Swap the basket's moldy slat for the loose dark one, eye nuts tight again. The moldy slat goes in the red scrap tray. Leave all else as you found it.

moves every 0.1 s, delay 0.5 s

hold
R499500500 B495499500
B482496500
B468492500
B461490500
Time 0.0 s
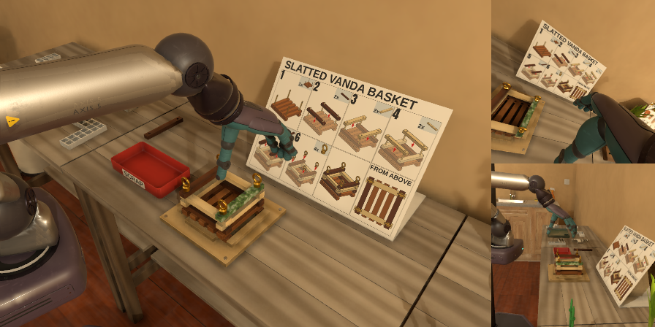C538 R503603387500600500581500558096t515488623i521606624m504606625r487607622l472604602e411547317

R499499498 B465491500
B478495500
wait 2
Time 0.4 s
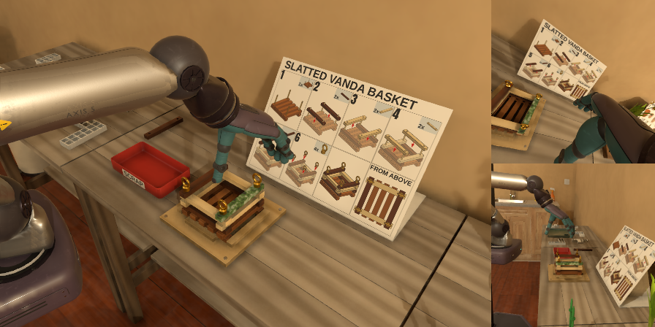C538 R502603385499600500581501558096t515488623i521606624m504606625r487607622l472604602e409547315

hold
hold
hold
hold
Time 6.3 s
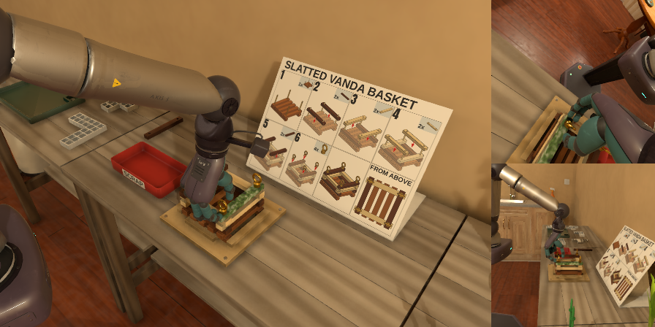C538 R489639398526589538441545433029t515525624i524569625m506568625r490540566l479539560e429538353

Rt500503500i500495500m500499500
Rt500503500i500495500m500500499
Rt500504500i500495500
Ri500495500
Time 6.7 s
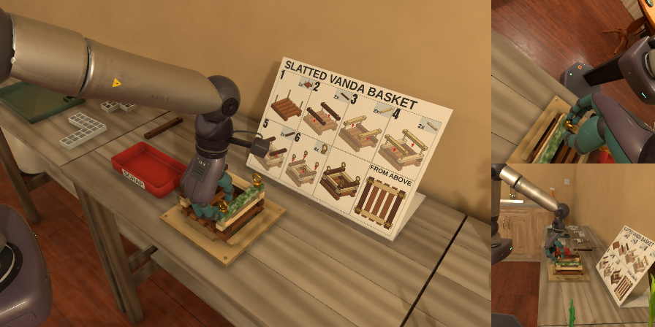C538 R489639398526589538441545433020t516528624i524564625m506562625r490540566l479539560e429538353

Rt500504500i500495500
Ri500499500m500501501
Rt500504500
Rt500502499i499496498m500499499
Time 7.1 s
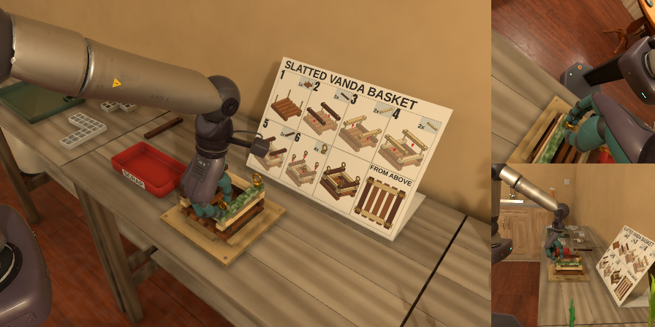C538 R489639398525589538441545433013t515532624i524559625m506561625r490540566l479539560e429538353

Rt501508497i498492497m500495498r500500498l500500498
Rt501514495i498489496m499493497r500500497
R499500499500498499500t501515495l501500497
R500500499500489499500t501512496i498491497r500500497
R501500499500476499500t501510497i498492498m500496499r500500497l501501497
R503500498500457500500t501512496i498491497m500496498r500500497
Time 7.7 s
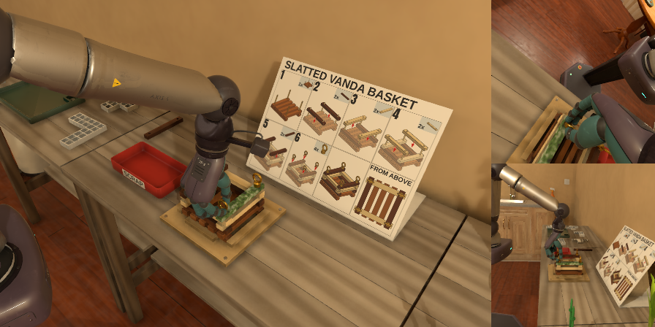C538 R489639398526589538441545433008t515536624i524557626m506561626r490540566l479539560e429538353

R504500499500442500500t501513495i498490496m500495498r500500497l500500498e504503489
R505500499500432500500t501514495r500500497l500500498e505504485
R505499501501429500500t501513496i498492497m500496498l500500498e505505484
R504499502501428500500t501514495i497491497m500495498r499501498l500501498e505505484
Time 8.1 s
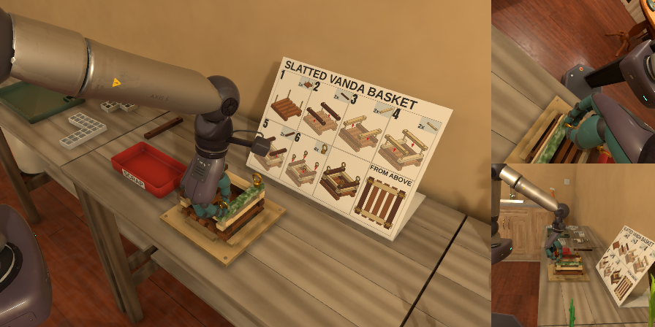C538 R489639398523589539446545429005t515537624i524555626m506559624r490540562l479539556e429538353

R504499503500428500500e505506483
R502500504500428499500t501512496m500495498r500501499l500501499e507507481
R501500505500427499500t501514495i498490496r500501499l500501499e509509479
R500500505501427500500e511512477
